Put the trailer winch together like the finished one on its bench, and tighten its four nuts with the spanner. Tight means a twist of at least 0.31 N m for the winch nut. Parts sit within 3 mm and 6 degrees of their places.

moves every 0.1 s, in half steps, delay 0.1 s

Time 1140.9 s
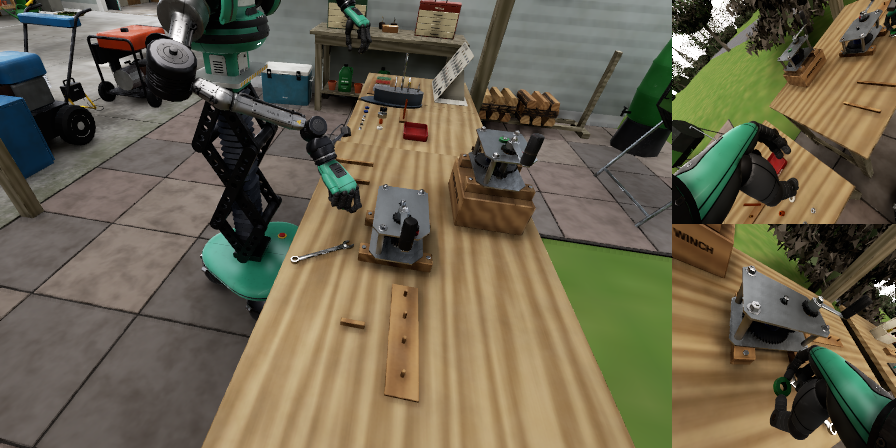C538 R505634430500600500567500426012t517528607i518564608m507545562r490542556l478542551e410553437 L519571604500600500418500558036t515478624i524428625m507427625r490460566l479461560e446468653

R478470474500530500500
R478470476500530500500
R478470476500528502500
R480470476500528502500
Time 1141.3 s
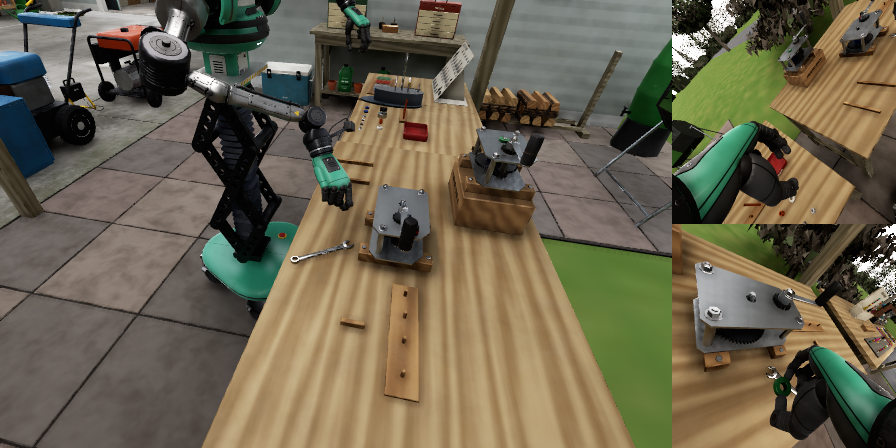C538 R502629425501600500552500415012t517528607i518564608m507545562r490542556l478542551e409551436 L519571604500600500418500558036t515478624i524428625m507427625r490460566l479461560e446468653

R480470474500528500500
R480470474500530500500
R478470474500530502500
R478470476500528502500
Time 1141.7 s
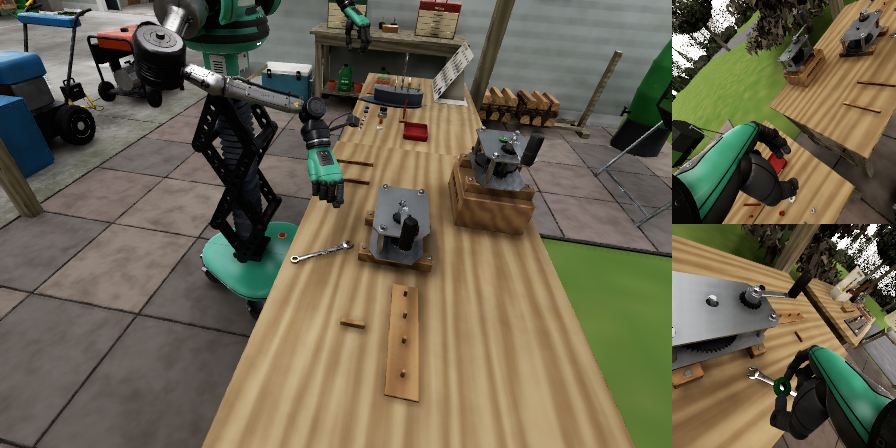C538 R497622419500600500531500405012t517528607i518564608m507545562r490542556l478542551e408547435 L519571604500600500418500558036t515478624i524428625m507427625r490460566l479461560e446468653

R478468474500528500500
R480470476500528500500
R480470476500528500500
R484474479500526500500
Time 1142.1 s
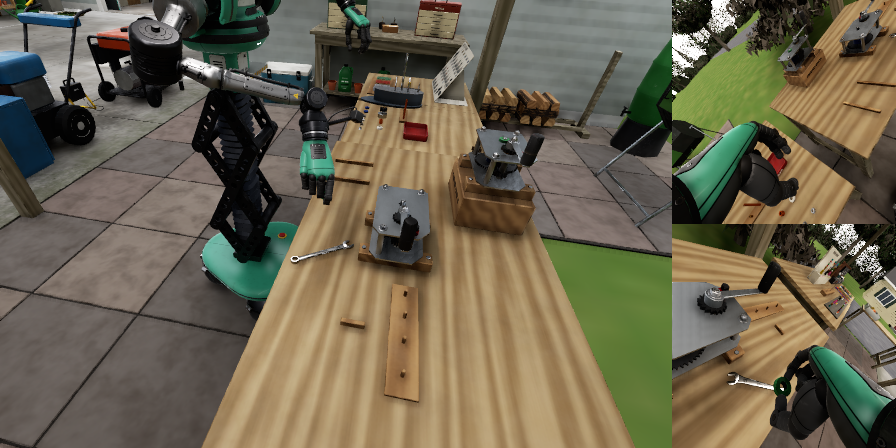C538 R493616414500600500511500401012t517528607i518564608m507545562r490542556l478542551e407545434 L519571604500600500418500558036t515478624i524428625m507427625r490460566l479461560e446468653

R485478481500520502500
R488484488502514502500
R493488493500510500500
R497494495500506500500
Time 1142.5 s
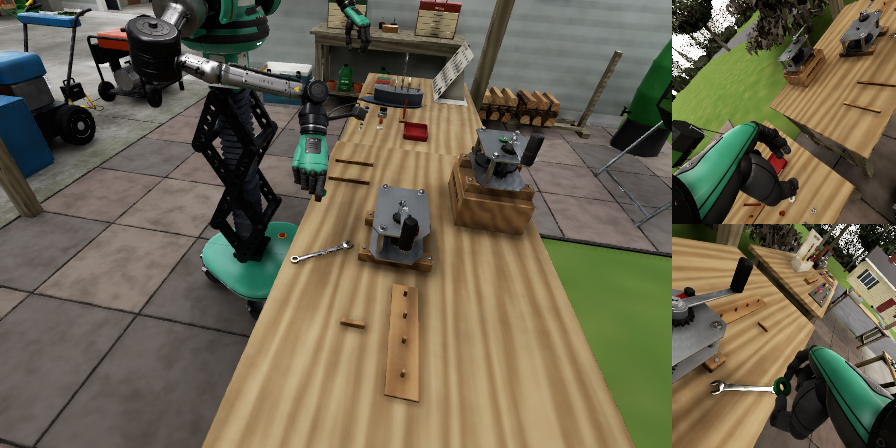C538 R490612411500600500499500400012t517528607i518564608m507545562r490542556l478542551e407544434 L519571604500600500418500558036t515478624i524428625m507427625r490460566l479461560e446468653

hold
hold
hold
B502500503
